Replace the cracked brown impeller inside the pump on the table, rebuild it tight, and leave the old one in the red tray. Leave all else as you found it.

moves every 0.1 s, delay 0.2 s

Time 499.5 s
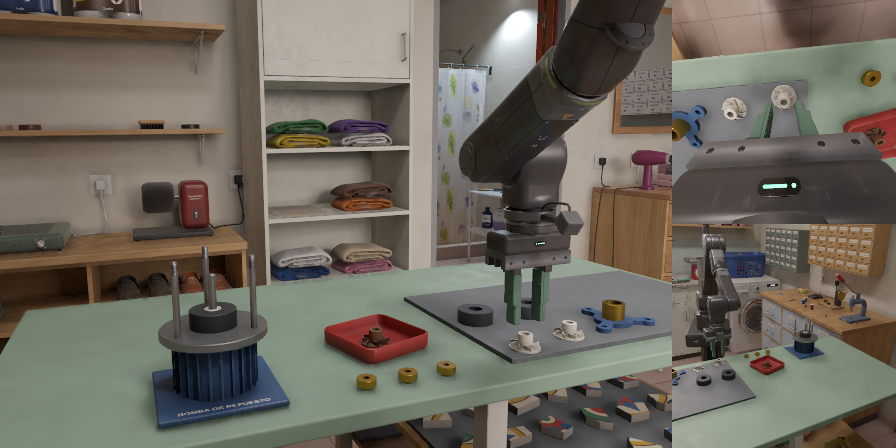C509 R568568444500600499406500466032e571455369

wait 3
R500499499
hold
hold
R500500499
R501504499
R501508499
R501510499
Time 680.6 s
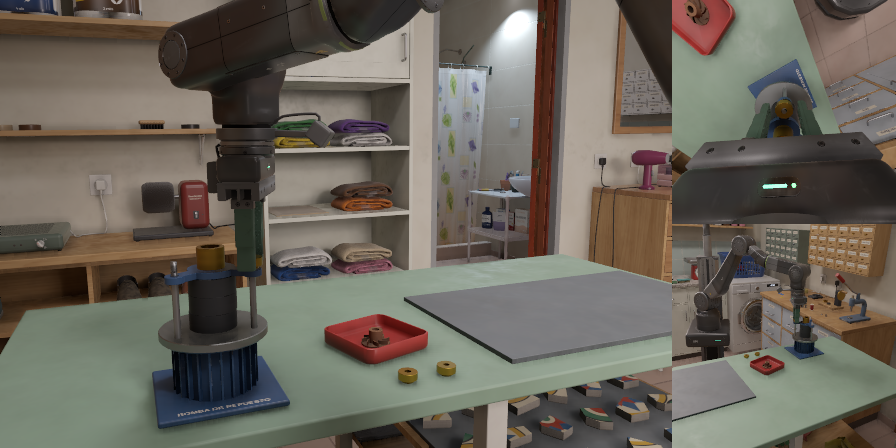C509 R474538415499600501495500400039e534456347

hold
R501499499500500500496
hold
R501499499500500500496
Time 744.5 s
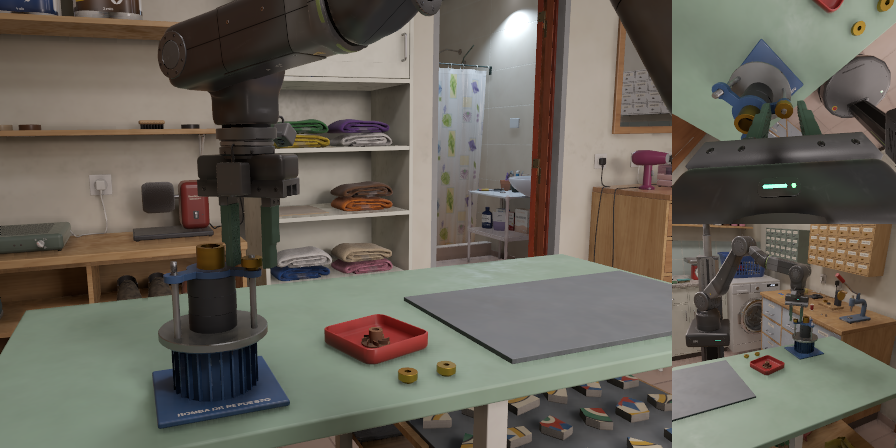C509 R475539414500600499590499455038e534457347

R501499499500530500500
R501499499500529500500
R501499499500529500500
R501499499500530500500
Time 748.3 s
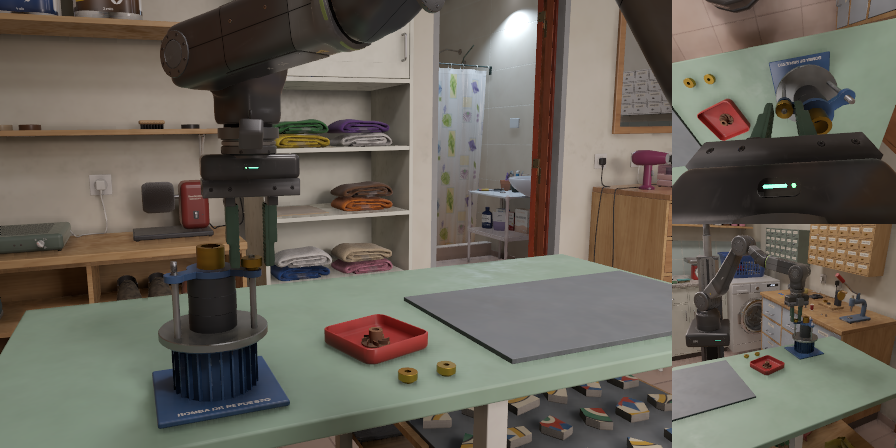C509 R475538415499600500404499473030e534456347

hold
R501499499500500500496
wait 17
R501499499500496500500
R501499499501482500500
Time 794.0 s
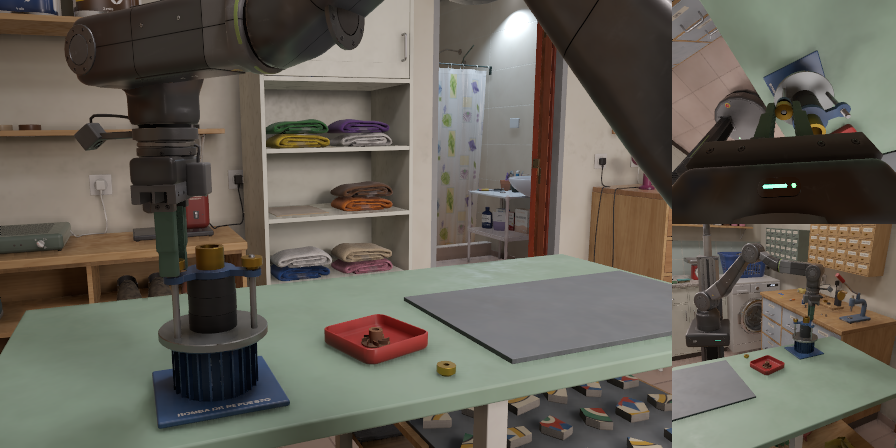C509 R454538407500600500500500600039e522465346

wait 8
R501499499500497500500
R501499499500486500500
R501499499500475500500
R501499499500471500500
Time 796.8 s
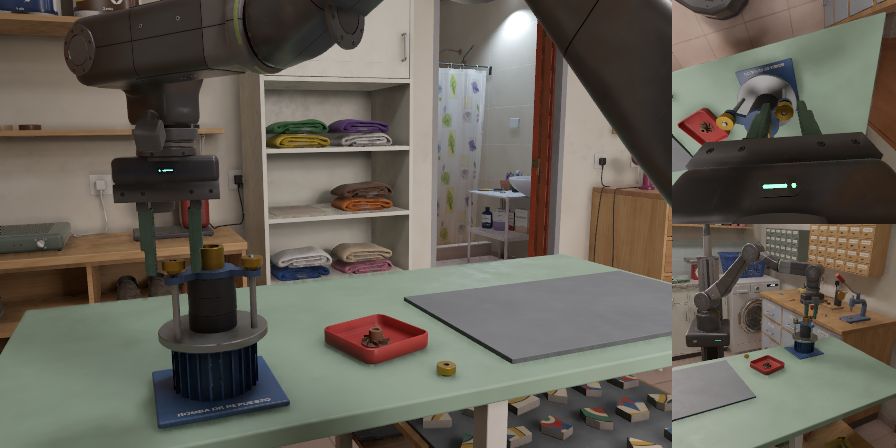C509 R454538407500600500405500468038e522465345

R501499499500471500500
R501499500500470500500
R501499500500470500500
R501499499500470500500
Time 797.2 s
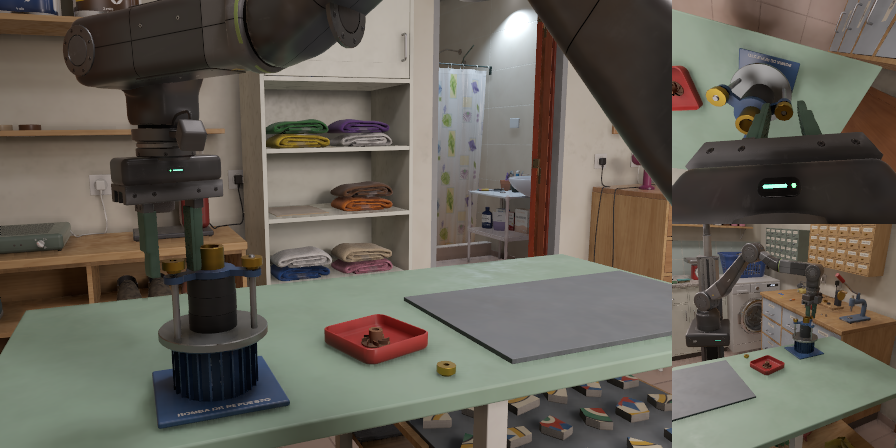C509 R453538407500600501429500429038e522465345

R501499499500470500500
R501499499500470500500
R501498499500470500500
R501499499500473500500
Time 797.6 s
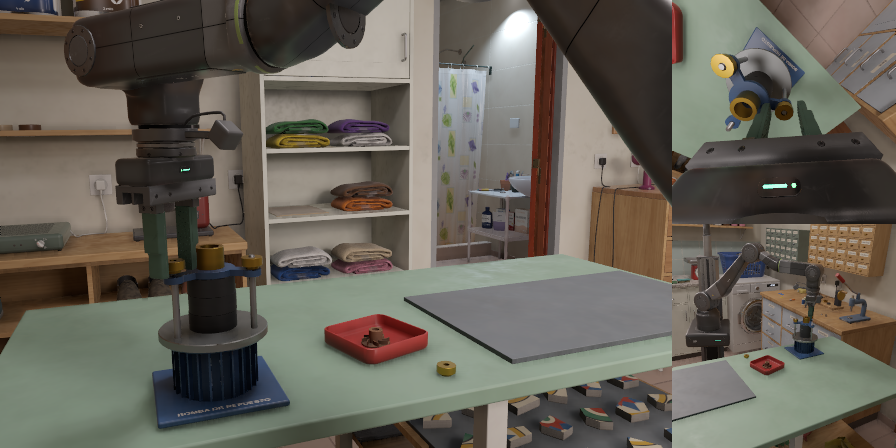C509 R453538407500600500469500405038e522465345

R501499499500485500500
hold
hold
hold
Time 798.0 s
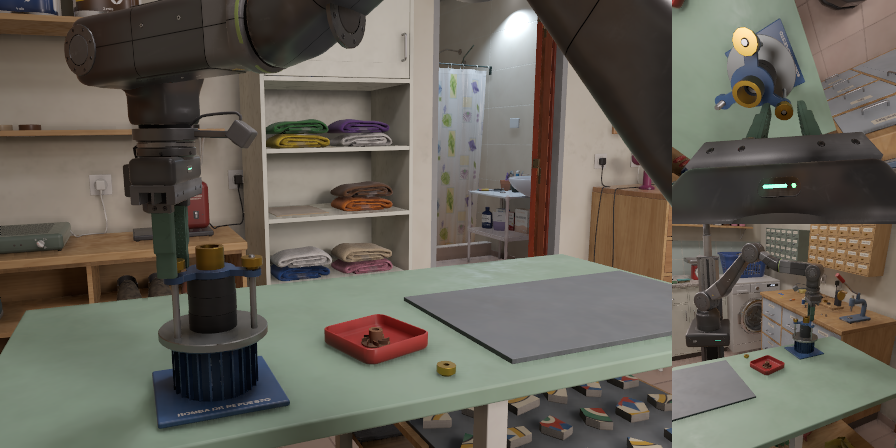C509 R453538407500600500499500400038e522465345

hold
hold
hold
R501499499500500500496
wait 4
R501499500501500500496
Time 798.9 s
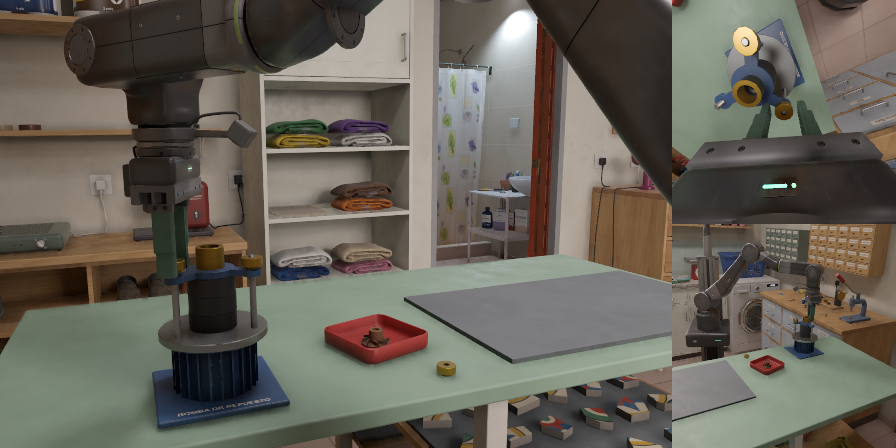C509 R453538407500600500499500400034e522465345

hold
R501499499500500500496
hold
R501499499500500500496
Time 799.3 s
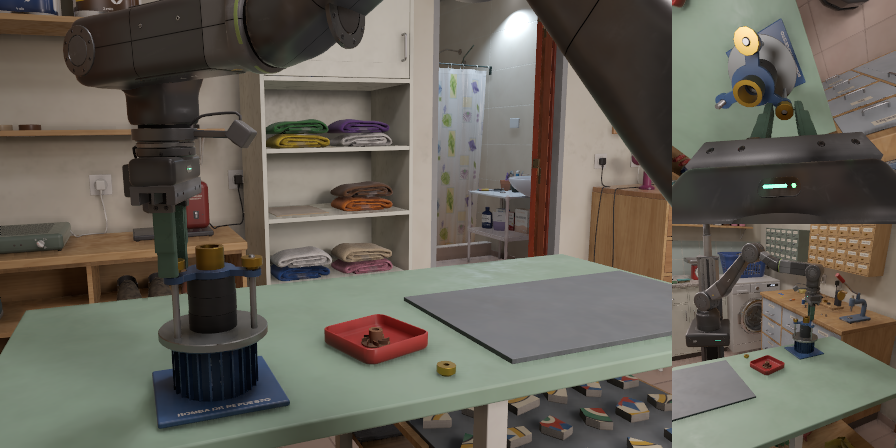C509 R453538407500600501499501400026e522465345

hold
R501499499500500501496
hold
hold
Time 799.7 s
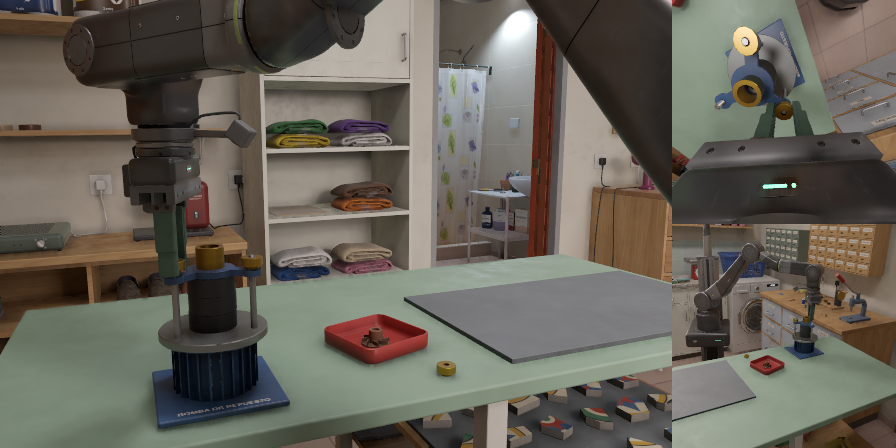C509 R453538407500600500499500400024e522464345

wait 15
R501499500500503500500
R501499500500518500500
R501499500500532500500
R501499499500538500500
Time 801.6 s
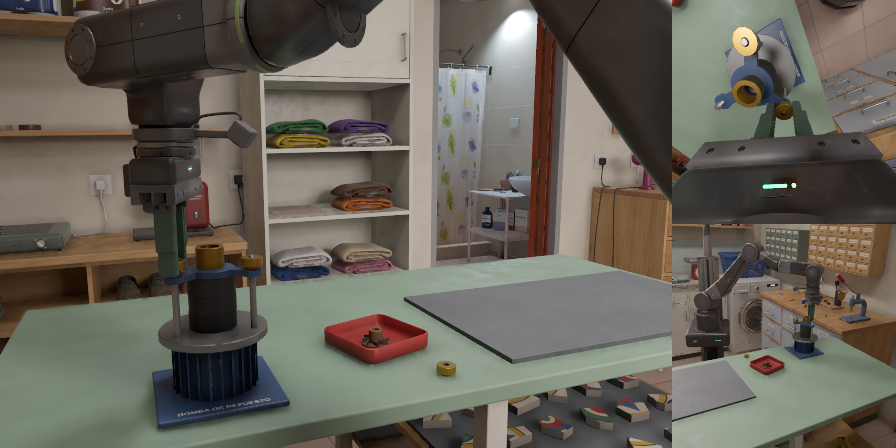C509 R453538407500600500493500400024e522465345

R501499499500539500500
R501499499500538500500
R501499499500538500500
R501499499500539500500
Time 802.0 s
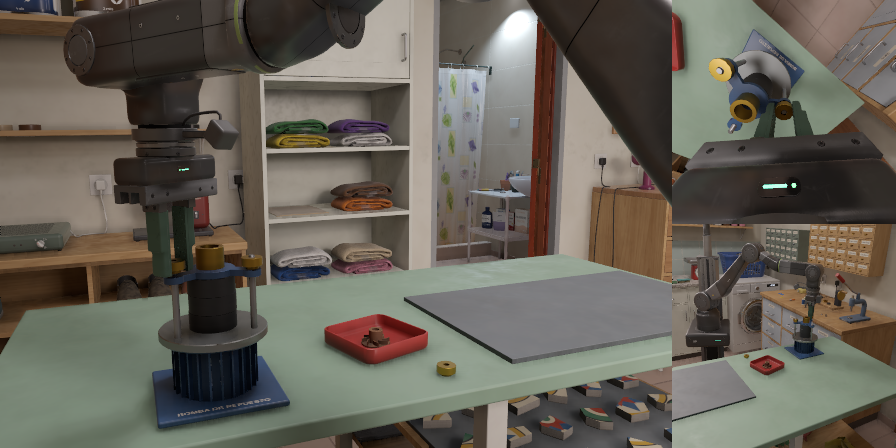C509 R453538407500600500446500416024e522465345

R501499499500539500500
R501499499500538500500
R501499499500538500500
R501499499500539500500
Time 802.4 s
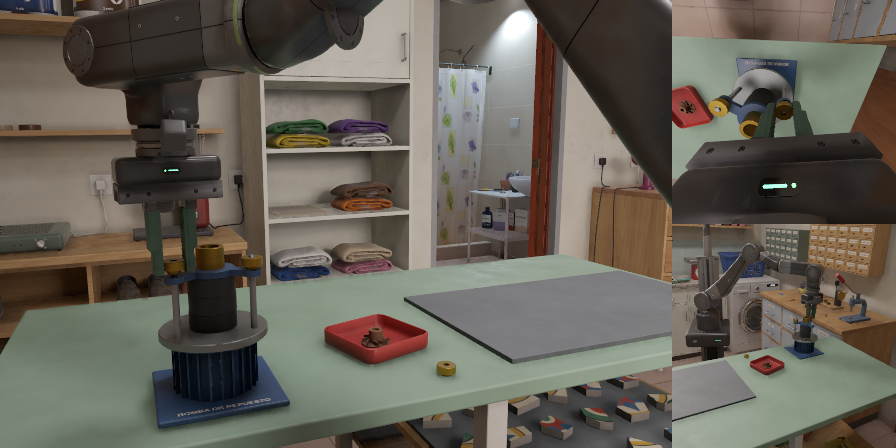C509 R453538407500600500405500468024e522465345

R501499499500539500500
R501499499500539500500
R501499499500538500500
R501499499500538500500
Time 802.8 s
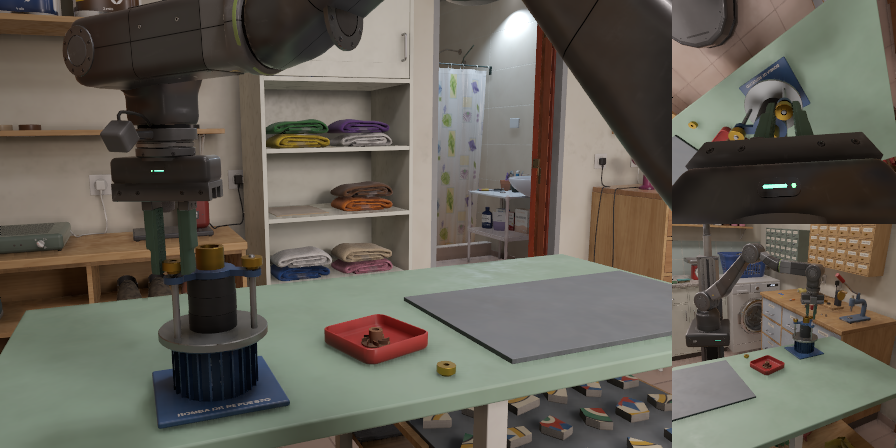C509 R454538407501600500404501527024e521465346

R501499499500539500500
R501499499500539500500
R501499499500538500500
R501499499500538500500
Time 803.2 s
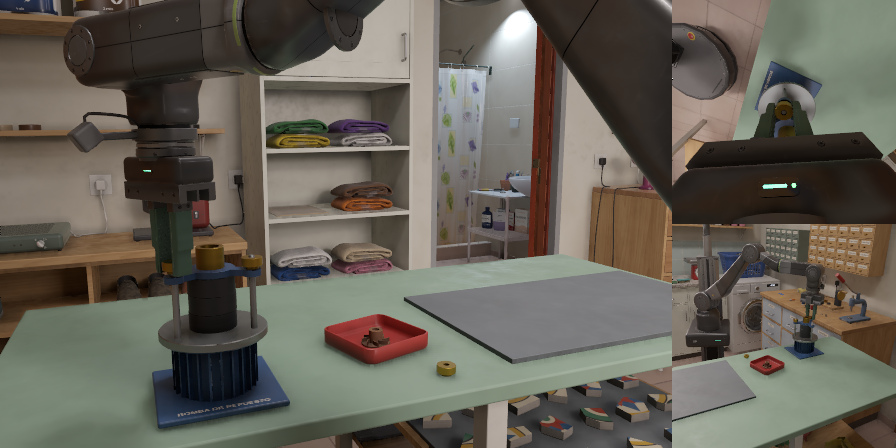C509 R454538407501600500436501577024e521465346

R501499499500539500500
R501499499500535500500
R501499499500520500500
hold
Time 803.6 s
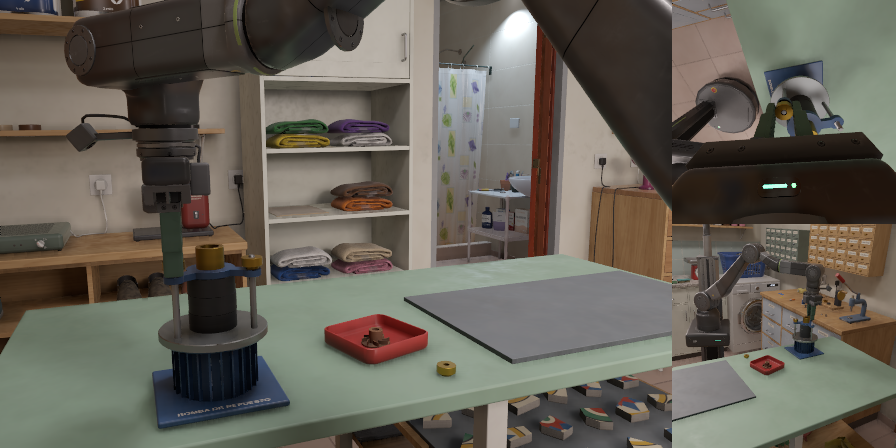C509 R454538407500600499489501599024e522465346

R501499499500501500500
hold
hold
R501499499500500500514
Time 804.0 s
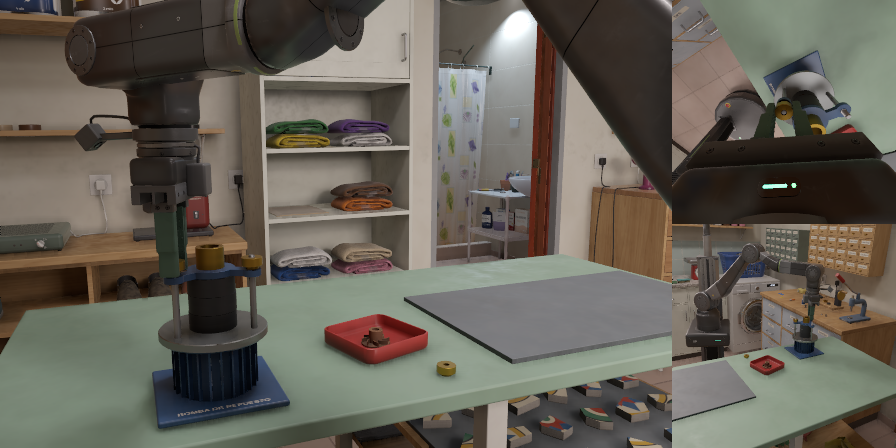C509 R454538407500600499501501600024e522465346

hold
hold
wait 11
R501499499500497500500
R501499499500486500500
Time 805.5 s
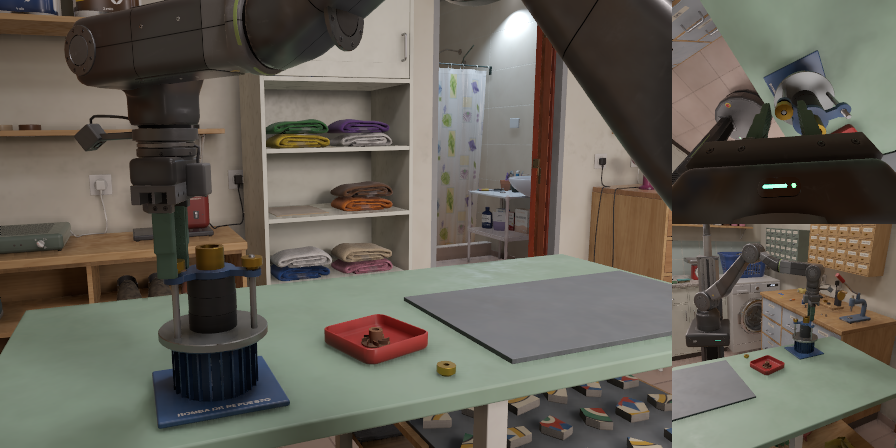C509 R454538407500600499501501600038e522465346

R501499499500475500500
R501499499500471500500
R501499499500470500500
R501499499500470500500
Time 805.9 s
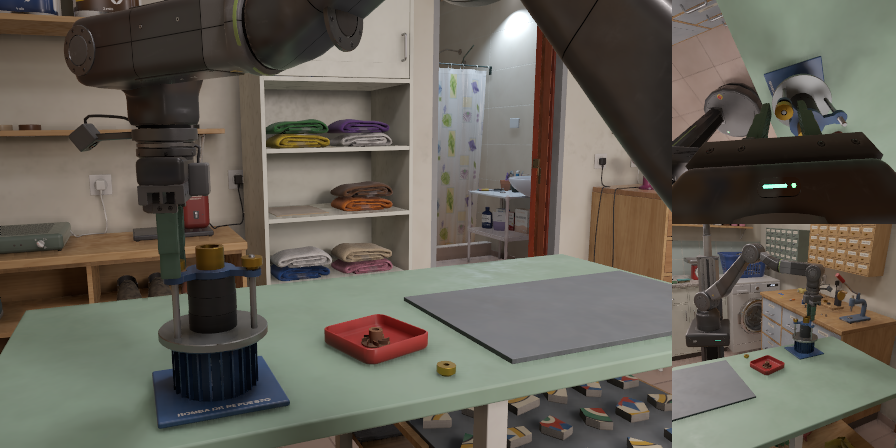C509 R454538407501600499480501598038e521465346

R501499499500470500500
R501499499500470500500
R501499500500470500500
R501499500500470501500
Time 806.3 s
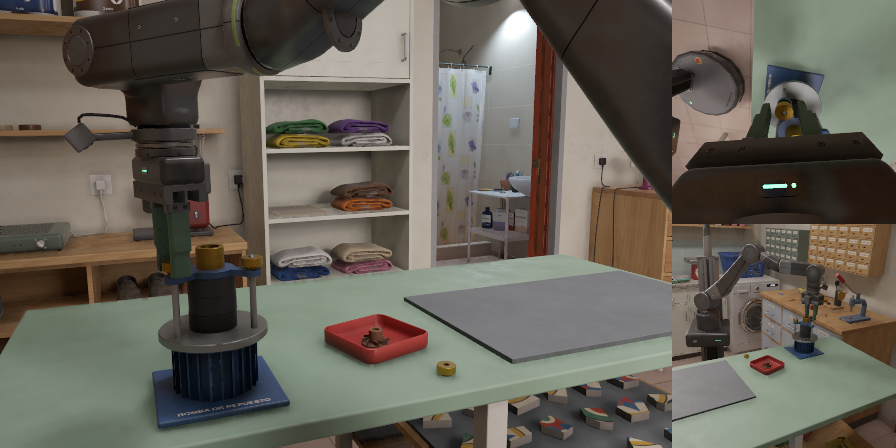C509 R454538407501600500434501575038e521465346

R502499499500470501500
R502499499500470500500
R501499499500471500500
R500499499500471500500
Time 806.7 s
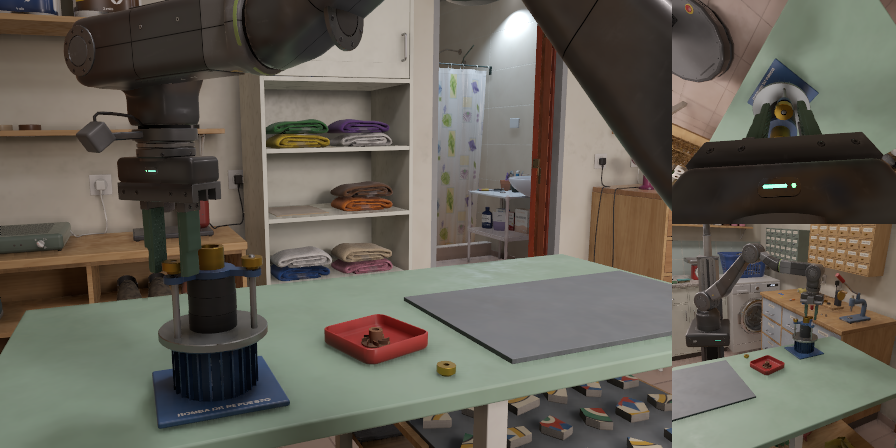C509 R454538407500600500407500537038e522465346

R501499499500470500500
R501499499500470500500
R501499499501470500500
R501499499501470500500
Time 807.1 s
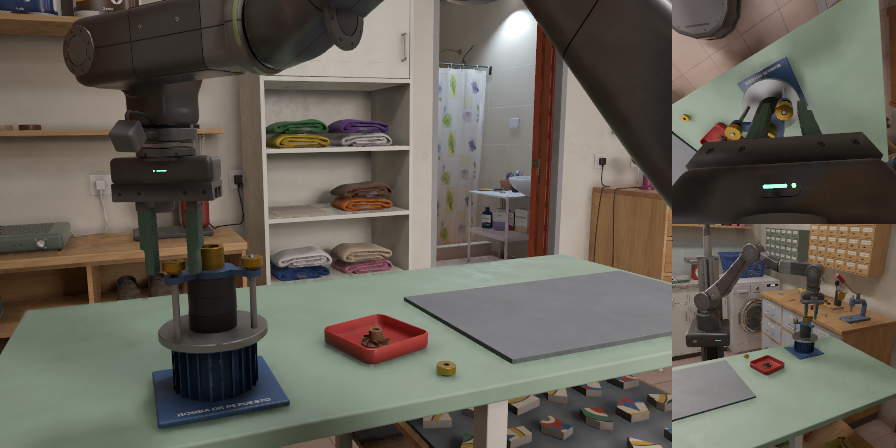C509 R454539407501600500400501491038e522465345

R501499499500470500500
R501499499500470500500
R501499499500471500500
R501498499500471500500
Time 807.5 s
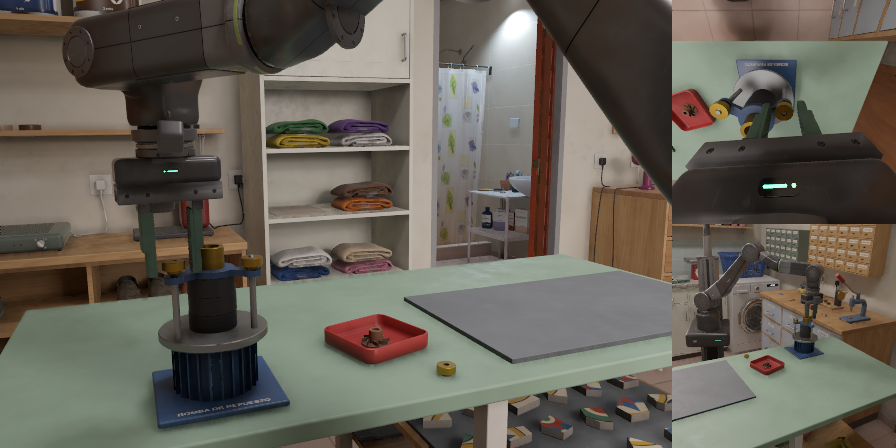C509 R453539407500600501415501447038e522465345

R501499500500470500500
R501499500500470500500
R501499499500470500500
R501499499500470500500
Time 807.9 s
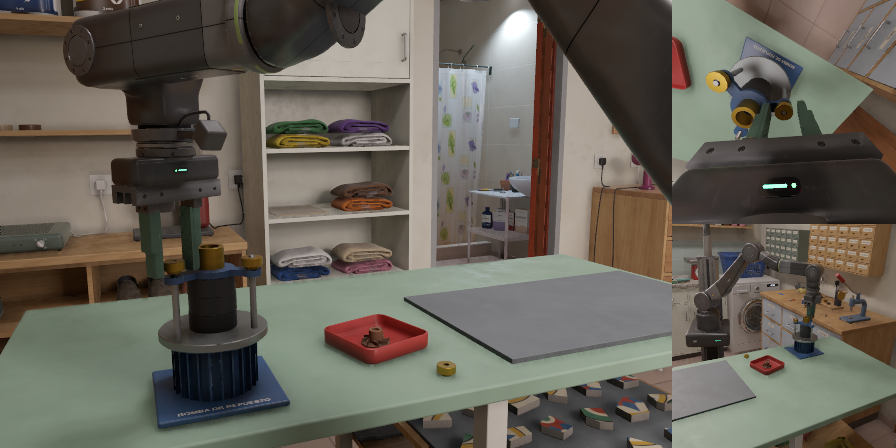C509 R453539407500600501447501415038e522465345

R501499499500470500500
R501499499500473500500
R501499499500485500500
hold
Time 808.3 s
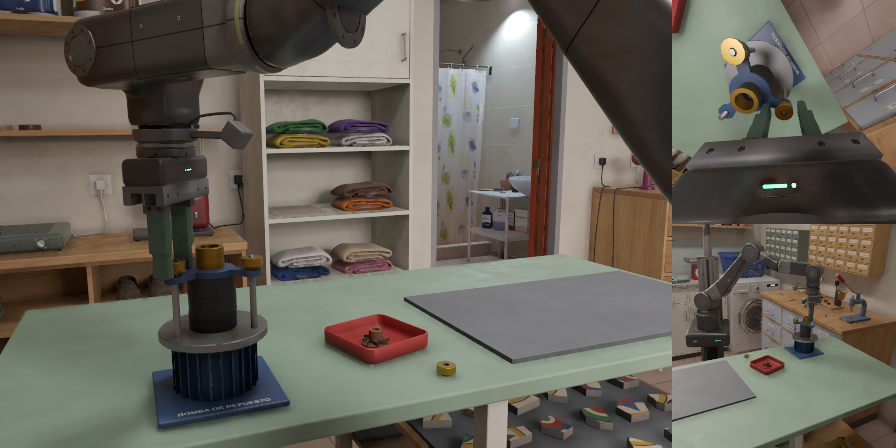C509 R453539407500600500491500400038e522465345

hold
R501499499501500500500
hold
hold
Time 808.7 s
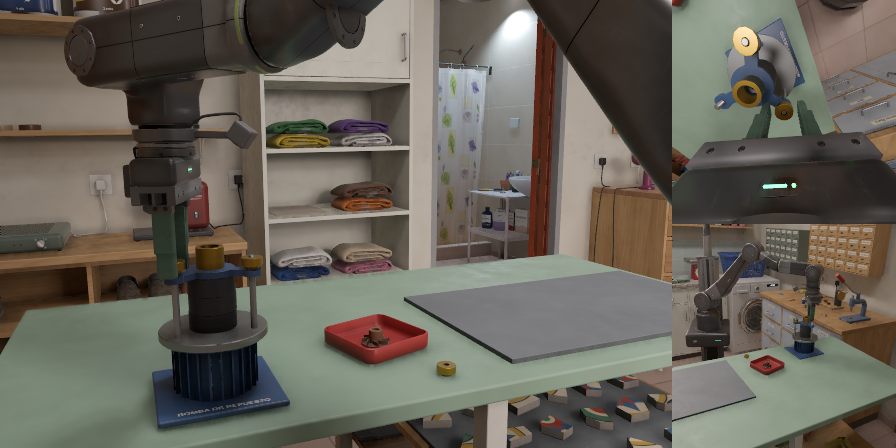C509 R453539407500600501499501400038e522464345

hold
R501499499500500500496
hold
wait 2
R501499499500500500496
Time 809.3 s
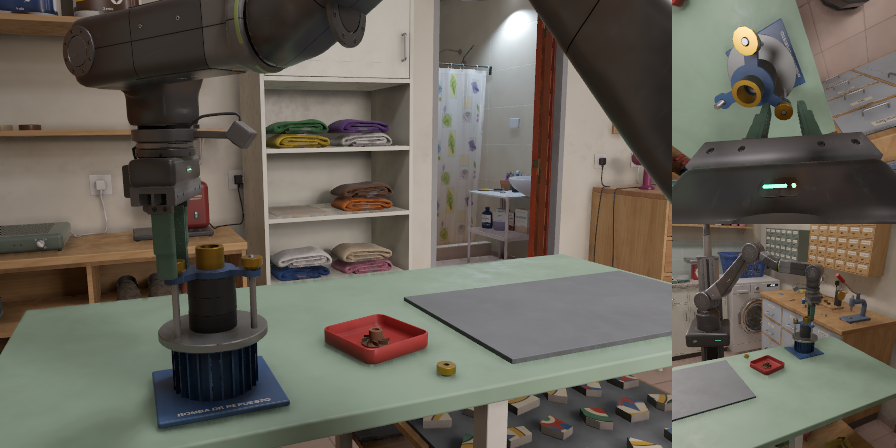C509 R453539407500600501499501400034e522464345

hold
R501499500500500501496
hold
R501499499500500500496
